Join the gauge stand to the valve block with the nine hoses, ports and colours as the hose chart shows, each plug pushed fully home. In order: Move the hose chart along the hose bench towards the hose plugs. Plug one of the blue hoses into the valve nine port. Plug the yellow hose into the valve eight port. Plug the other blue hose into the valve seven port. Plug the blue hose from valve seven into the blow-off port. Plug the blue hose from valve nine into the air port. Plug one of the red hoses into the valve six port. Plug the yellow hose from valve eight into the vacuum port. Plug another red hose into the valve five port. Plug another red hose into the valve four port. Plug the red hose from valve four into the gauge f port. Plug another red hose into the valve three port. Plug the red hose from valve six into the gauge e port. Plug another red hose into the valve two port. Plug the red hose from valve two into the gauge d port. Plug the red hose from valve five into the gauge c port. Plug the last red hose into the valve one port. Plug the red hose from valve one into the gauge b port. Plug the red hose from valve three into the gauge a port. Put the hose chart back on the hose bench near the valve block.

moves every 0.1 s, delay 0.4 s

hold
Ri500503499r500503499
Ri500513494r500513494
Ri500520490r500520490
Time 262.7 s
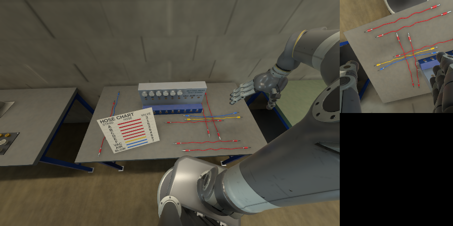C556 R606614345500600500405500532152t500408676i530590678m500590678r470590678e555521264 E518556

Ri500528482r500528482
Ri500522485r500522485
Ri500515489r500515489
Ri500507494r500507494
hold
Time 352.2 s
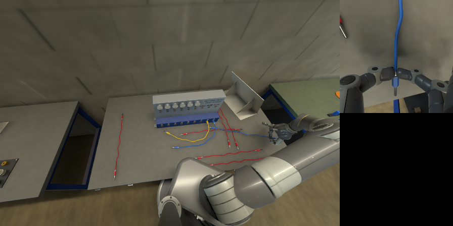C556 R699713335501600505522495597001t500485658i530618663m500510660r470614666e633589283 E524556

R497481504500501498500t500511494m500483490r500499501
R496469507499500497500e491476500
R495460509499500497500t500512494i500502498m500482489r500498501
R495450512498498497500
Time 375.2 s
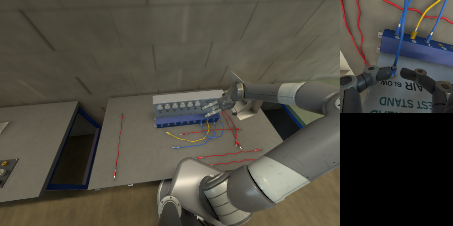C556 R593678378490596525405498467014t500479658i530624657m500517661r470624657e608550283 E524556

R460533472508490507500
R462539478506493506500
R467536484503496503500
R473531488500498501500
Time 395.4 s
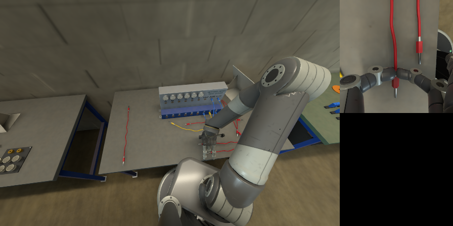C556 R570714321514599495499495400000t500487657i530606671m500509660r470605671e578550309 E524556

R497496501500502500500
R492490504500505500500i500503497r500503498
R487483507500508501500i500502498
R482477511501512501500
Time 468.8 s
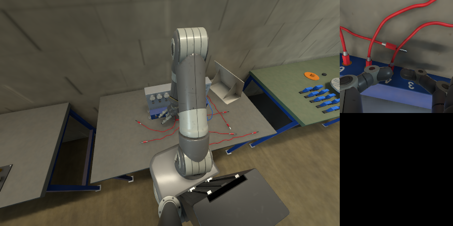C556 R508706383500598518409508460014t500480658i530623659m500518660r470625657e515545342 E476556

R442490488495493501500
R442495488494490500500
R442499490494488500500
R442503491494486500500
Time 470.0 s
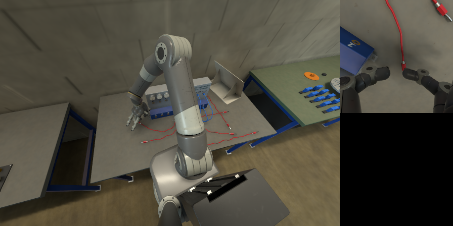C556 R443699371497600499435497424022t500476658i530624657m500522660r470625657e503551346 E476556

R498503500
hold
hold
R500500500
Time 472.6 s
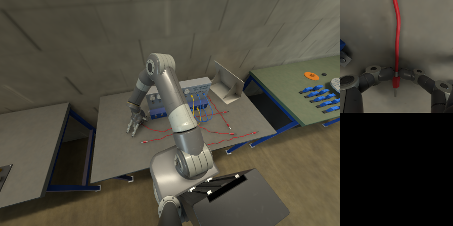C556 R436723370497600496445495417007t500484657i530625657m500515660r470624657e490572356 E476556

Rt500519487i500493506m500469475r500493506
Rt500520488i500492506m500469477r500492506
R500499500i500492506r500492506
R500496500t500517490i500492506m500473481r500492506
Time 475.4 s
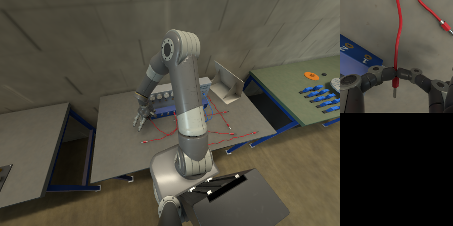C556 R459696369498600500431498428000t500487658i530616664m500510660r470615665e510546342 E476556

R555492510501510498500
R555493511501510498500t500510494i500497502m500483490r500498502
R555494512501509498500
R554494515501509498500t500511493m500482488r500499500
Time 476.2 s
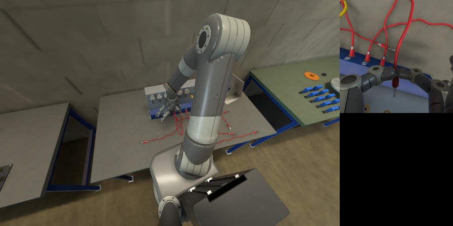C556 R508686377502600503412503452000t500487658i530610668m500510661r470611668e533534328 E476556

R525503524502508498500
R516504521502506498500t500514491i500498501m500477485r500497502
R509503516501504498500e504507509
R505502511501503499500t500515490i500498501m500476483r500498501e504505506
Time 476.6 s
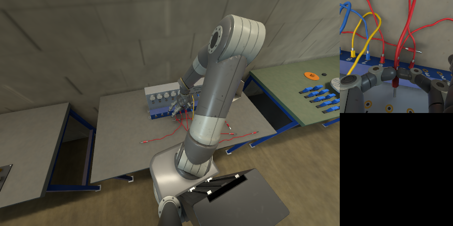C556 R529684386506600505407507465000t500487658i530608669m500510661r470609668e540535327 E476556

hold
R500500501t500516489i500498501m500475482r500498501
hold
Rt500517489i500498501m500474481r500498501
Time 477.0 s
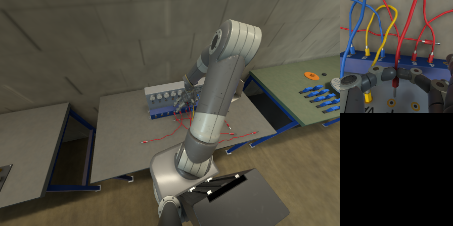C556 R538686395509599506404510474000t500487658i530606671m500510661r470606671e543539332 E476556

hold
R500500500t500518488i500497502m500472480r500497502
R499500504i500496503m500472479r500496502
R498500507t500516489i500494503m500475482r500494503
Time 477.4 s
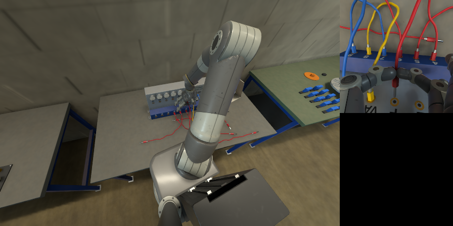C556 R539686397509599506404511476000t500487658i530604671m500510661r470604672e543539332 E476556

R498500508t500515490i500494503m500477484r500494503
R498499508t500513492m500478486
R498499506501499500500i500497501m500480487
R499498504503497500500t500512492r500498501
R499494502508494501500t500512493m500481488
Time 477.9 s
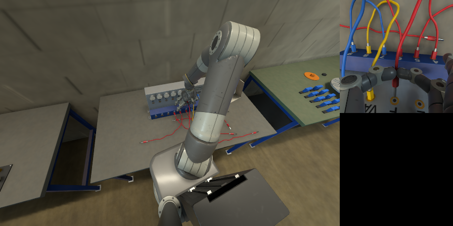C556 R538686398509599506404511476000t500488658i530600674m500510661r470600674e543540333 E476556

R498491500512491503500
R497491500514490504500t500511493m500482489
R498494502514490504500t500512492
R498497504511492504500
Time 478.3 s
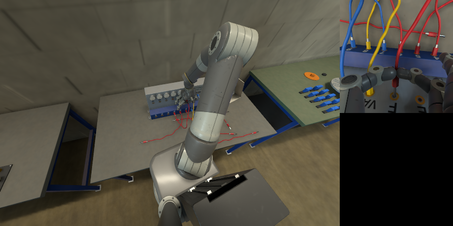C556 R537686401509599508404511474000t500487659i530595676m500510661r470596676e543540334 E476556

R498498505508494503500
R498499509
R496499513
R495499516
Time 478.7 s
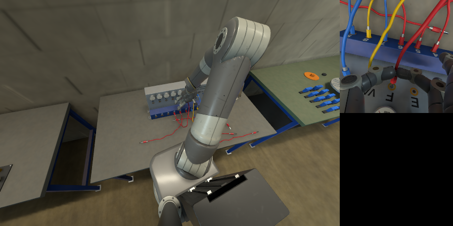C556 R537683402502596527408513463000t500486660i530595676m500509661r470595676e544536327 E476556

R495497516502499500500
R494497518
R495498516
R496497513
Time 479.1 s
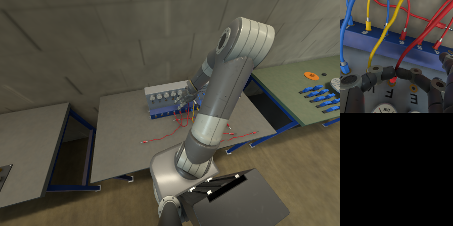C556 R536683404498594533409512460000t500486661i530595676m500509661r470595676e545536327 E476556

R496497512
R497497508
R498498504
R498498503
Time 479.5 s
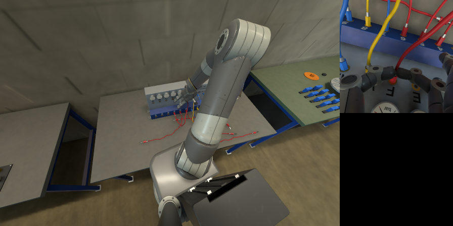C556 R535684407499594533409513460000t500486660i530595676m500510661r470595676e545537329 E476556

hold
hold
Rt500511492i500503499m500485491r500503499
Rt500505495i500513493m500494495r500514492
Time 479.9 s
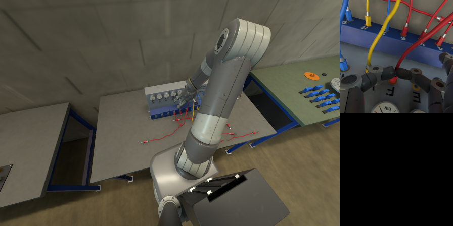C556 R536684407498594534409513460000t500486660i530595676m500510661r470595676e545537328 E476556

Rt500497497i500524485m500504498r500517491
Rt500495498m500507499r500526482
Rt500495498i500515490m500508501r500518487
R499499503t500495499i500508495m500506501r500512490
Rt500495500i500505496m500502501
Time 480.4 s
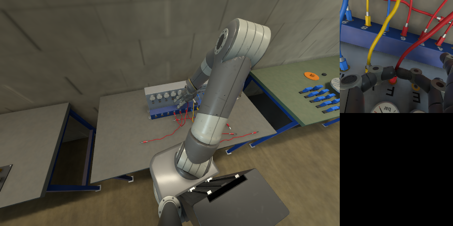C556 R535684407498594534409513460000t500486660i530598675m500509661r470599675e545537328 E476556

Ri500504497
R500498502
R500497500t500499501
R500493497t500501501
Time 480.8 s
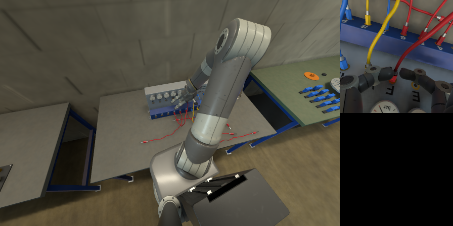C556 R535683407498594534410513459011t500482657i530621660m500517660r470622659e545537328 E476556

R500489495
R504487492499503500500t500502500
R509488487497508500500
R517487482497512501500t500496500m500505500
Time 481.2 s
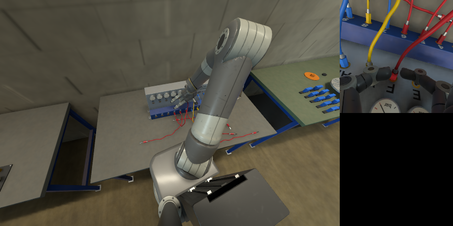C556 R535682407498594535410513459015t500479657i530625657m500517660r470624657e545537327 E476556

R525484480497516501500
R535483480497520502500
R542485481497523502500
R548489484496524502500
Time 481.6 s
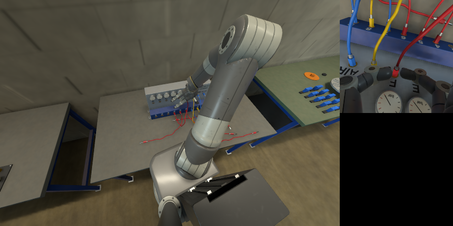C556 R537677404500594533408513464013t500480658i530625657m500517660r470624657e545533322 E476556

R550493487495525503500
R552498490493525503500
R553502494493525504500
R552505498493525505500
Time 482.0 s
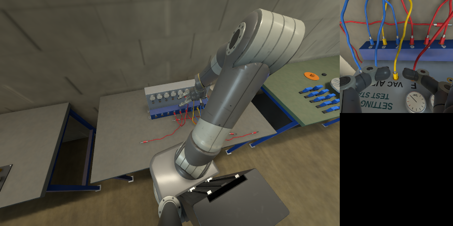C556 R552670395507596529401509492022t500476658i530625657m500522660r470624657e546529312 E476556

R552506501494525505500
R551508505495525504500
R551510507496525504500
R549516508497525505500
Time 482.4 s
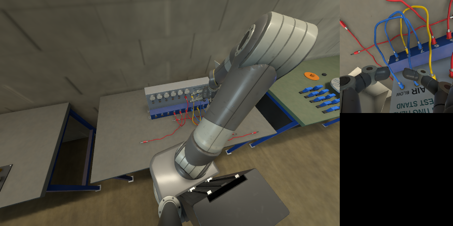C556 R575669390510598517405504530022t500476658i530625657m500522661r470624657e552530312 E476556

R547523507499525504500
R543531508500525503500
R537538509501524503500
R530541509501521502500
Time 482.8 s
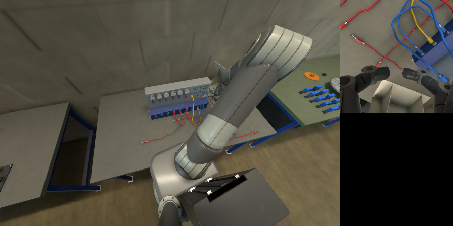C556 R598672392506600505423501564022t500476658i530625657m500522661r470624657e563539319 E476556

R523540508502518501500
R516534507502515501500
R511528506502512500500
R507521505502509500500
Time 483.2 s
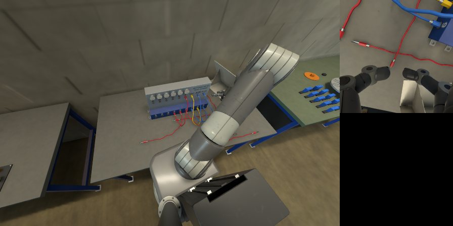C556 R617686395500600503453498588022t500476658i530625657m500522661r470624657e576553329 E476556

R503515503501506500500
R502508502501503499500
R500503501501501499500
hold
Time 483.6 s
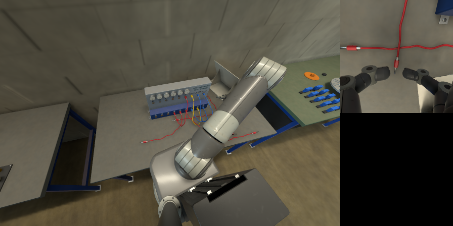C556 R625701398499600504476496597022t500476658i530625657m500522661r470624657e582566336 E476556

hold
hold
R500506501t500503499m500498499
R500512501t500506498i500498502m500493497r500496503
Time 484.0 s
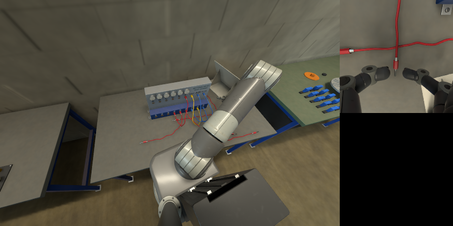C556 R626706399499600505482495598022t500476658i530625657m500522661r470624657e584570337 E476556

R499518501t500503499i500499500m500497499r500500501
R499520502t500505498i500498502m500493497r500497503
R499522501t500507497i500495504m500489495r500494505
R500521502t500499500i500503497m500499500r500501499
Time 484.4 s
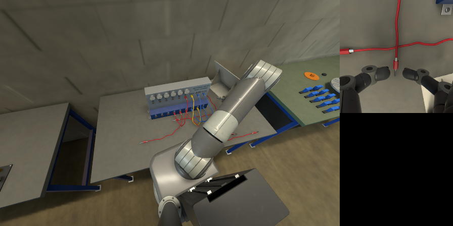C556 R626707399499600505482495598022t500476658i530625657m500522660r470624657e584570338 E476556

R500519501t500497502i500504496m500505503
R499515501
R499510501
R499507500
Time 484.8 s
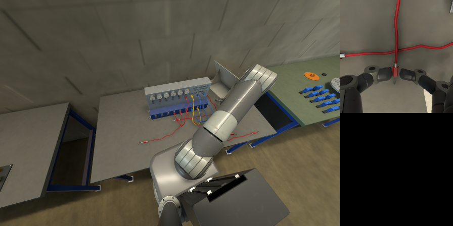C556 R626715400499600505482495598008t500482656i530621661m500514657r470621660e585576340 E476556

R500503500
hold
Rt500504501m500496500
Rt500505501m500495500
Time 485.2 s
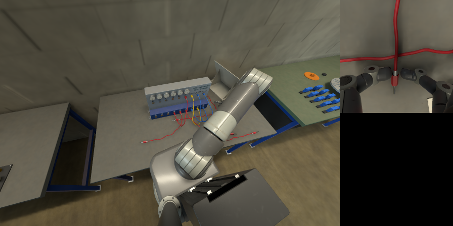C556 R626722400499600505482495598015t500480658i530624657m500518660r470624657e587581342 E476556

Rt500505501
Rt500504501m500495500
Rt500498501m500499500
Rt500505497i500496503m500488493r500497503
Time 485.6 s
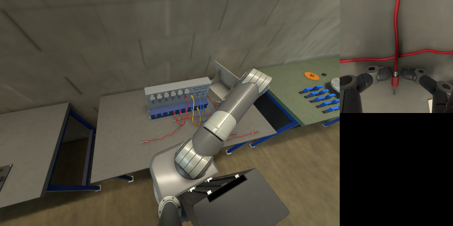C556 R626723400499600505482495598012t500481657i530625657m500517660r470624657e587582342 E476556

Rt500513491i500493506m500476483r500493506
Rt500519487i500492506m500470476
Rt500518489i500492506m500472480r500492506
R500497500t500516491i500492506m500475483r500492506
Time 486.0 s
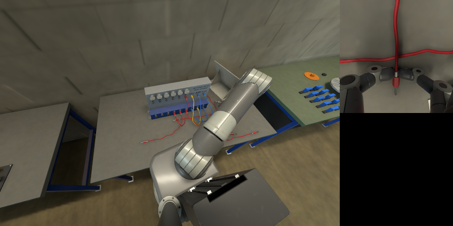C556 R626723400500600505482495598006t500485657i530624657m500514660r470624657e587582342 E476556

R500494500t500513493i500492505m500478487r500492506
R500490500t500512494i500492505m500481489r500492505
R500487500t500510495i500493504m500483491r500494504
R500486500t500509496i500497503m500486493r500497502
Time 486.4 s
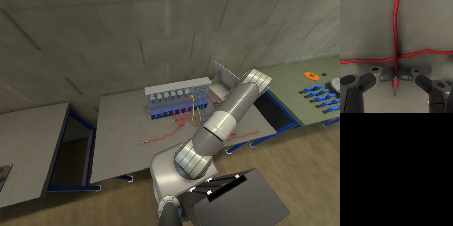C556 R626723400499600505482495598000t500487655i530615664m500510657r470616664e587582342 E476556

R500487500t500507497i500500501m500489495
R500489500t500505498i500503498m500493496r500503498
R499493499t500503499i500505496m500495498r500505496
R500496500i500507495r500507495
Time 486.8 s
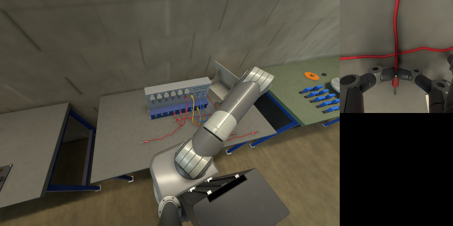C556 R626718400499600505482495598000t500487657i530607670m500510659r470607670e586579341 E476556

Ri500507495r500507495
Ri500506496
Rr500504497
R501499499500501500500
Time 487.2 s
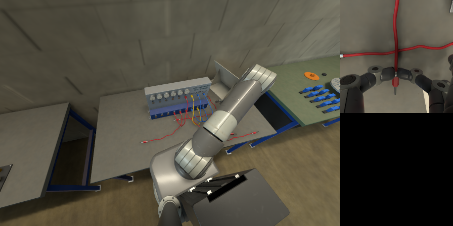C556 R625714400499600505482495598001t500486658i530610668m500511660r470610668e585576340 E476556

R506498499
R514497499500502500500e508505495
R522496499500504501500
R530494498500505501500
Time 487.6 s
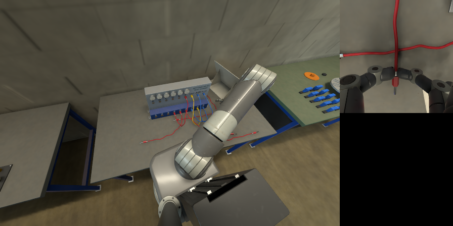C556 R626714400499600505482495598001t500486658i530616663m500511660r470616664e585575340 E476556

R536492497500505500500
R541490495500506499500
R543488493501506500500
R543487490501505500500
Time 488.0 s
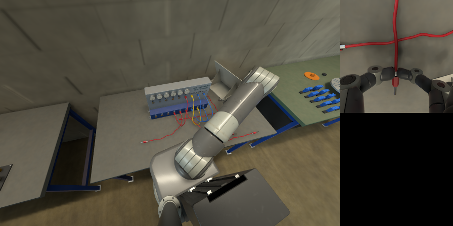C556 R633712400499600505487495599001t500486658i530617663m500511660r470617663e588577338 E476556

R541485487500504500500
R539483485500504500500
R536480484500503499500
R534477482500502499500t500504498m500493497
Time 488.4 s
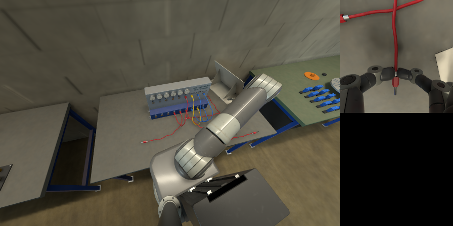C556 R651708397499600506495494600001t500486658i530617663m500511660r470617663e593583335 E476556

R530472481t500505498i500499501m500493496r500499501
R526469480500501500500t500505497m500492495r500498501
R521465481500500500500t500506497i500498501m500491495r500498502
R516462481500498500500i500498501m500490494r500498502
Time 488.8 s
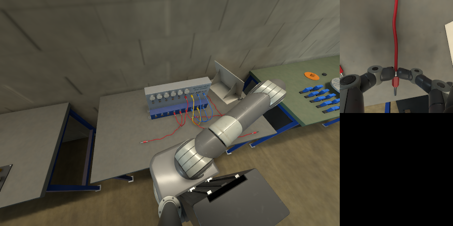C556 R668700391500600506500494600001t500486658i530617663m500511660r470617663e598587331 E476556

R511460482500497500500t500507496i500498501r500498501
R507459484499497500500i500499501m500489494
R502458486499496501500t500507496i500499501m500488493r500499501
R499457488500496501500t500508496i500498501r500499501
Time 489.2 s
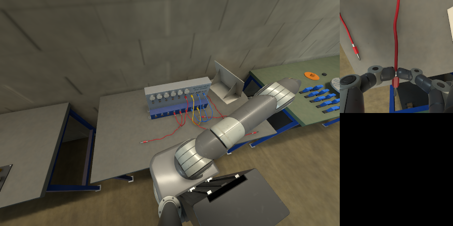C556 R679685382500600506500494600001t500486658i530615664m500510660r470616664e601585326 E476556

R496456490500495500500t500508495i500498502m500487492
R493456491499494500500
R490456493499494501500t500509494i500499501m500485491r500498501
R488457495499494501500
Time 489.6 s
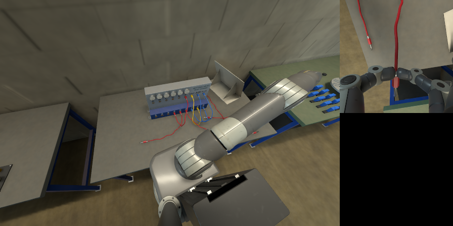C556 R682667375500600506494494600000t500486658i530614665m500510660r470614665e600576320 E476556

R486458496500493501500t500510494i500498501m500484490r500498501
R485458498500493501500
R486462498499494500500t500511494i500498501m500483490r500498501
R487468499499495500500t500511493i500498501m500482489
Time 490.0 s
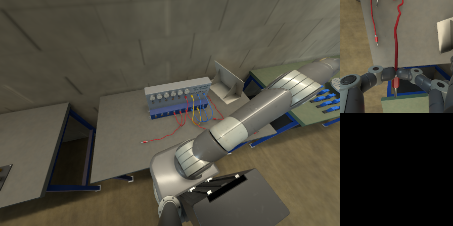C556 R678647371500600506486494599000t500487658i530612667m500510660r470611667e596565317 E476556

R488474500500496501500
R491480500500496501500t500512493i500498501m500481488r500499501
R494486499499497501500
R496490500t500509495m500485491
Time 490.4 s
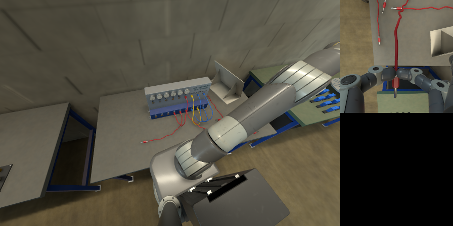C556 R672630370500600506476494597000t500487658i530610668m500510660r470609668e590556314 E476556

Rt500507496i500501500m500488493r500501500
R499499500t500505498i500503498m500492496r500503498
Rt500503498i500505497m500495497r500505497
Ri500506496m500494497r500505496
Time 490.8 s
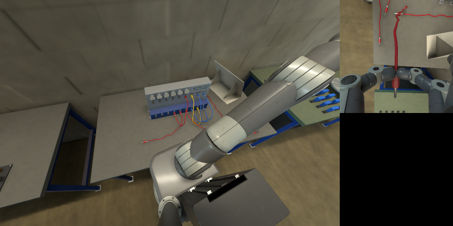C556 R669621370498600505471494596000t500487658i530607669m500510660r470608669e587552313 E476556

Rt500504497m500492496
R500500499500499500500
Rt500506497m500491495
Ri500499500m500490495
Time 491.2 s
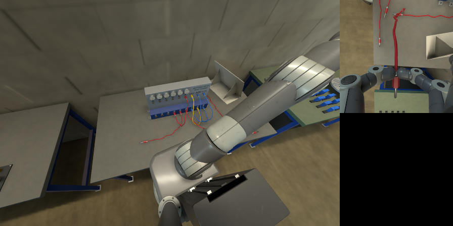C556 R668621370498600505471495596001t500487658i530611667m500511661r470612667e586552313 E476556

Rt500507496i500498501m500489494r500498501
Ri500498502r500498502
Ri500498502m500488493r500497502
hold
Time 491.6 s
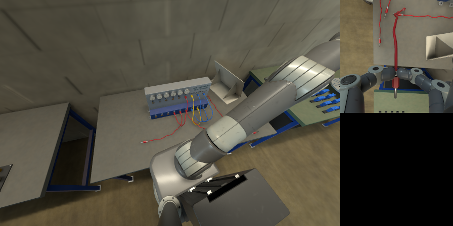C556 R668621370498600505470495595001t500487658i530614665m500510661r470614665e587552313 E476556

Rt500508495i500497502m500487492r500497502
hold
Rt500509494i500497502m500486491r500497502
hold
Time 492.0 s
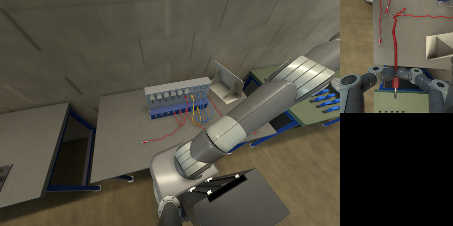C556 R668621370498600505470495595000t500487658i530612667m500510661r470612667e587552313 E476556

Rt500510494i500497502m500484490r500497502
Rt500507496m500488493
Rt500505497i500500499m500492495r500501500
Rt500503498i500503498m500494497r500504498
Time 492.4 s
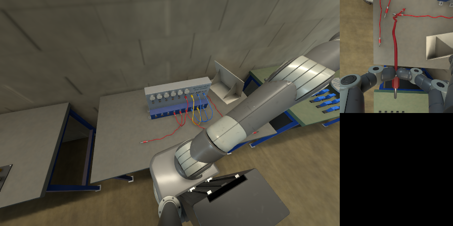C556 R668621370498600505470495595000t500487658i530610669m500510660r470609669e587552313 E476556

Ri500506496r500506496e497499505
Rt500504498i500506496r500505496e494499510
Rm500492496e493500512
Rt500505497i500500499r500499500e493501512
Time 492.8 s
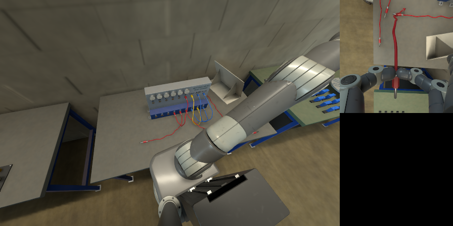C556 R668621370498600505470495595000t500487658i530607670m500510660r470608669e587552313 E476556

Rt500506497i500498502m500491495r500497502e493501512
Ri500496503m500490495r500496503e494502511
Rt500507496i500496503m500490494r500496503e494503511
Re494503512
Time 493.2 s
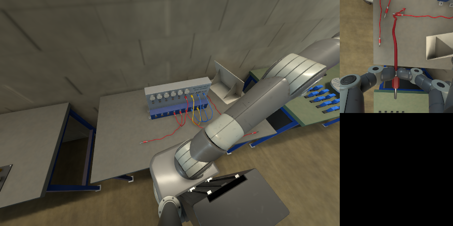C556 R668621370498600505470494595001t500486658i530613666m500510661r470614666e585552316 E476556

Rt500505497i500497502m500492495r500497502e494503512
Rt500504498i500501500m500494497r500501500e494504512
Ri500503498r500503498e494505512
Ri500504497r500504497e495506512
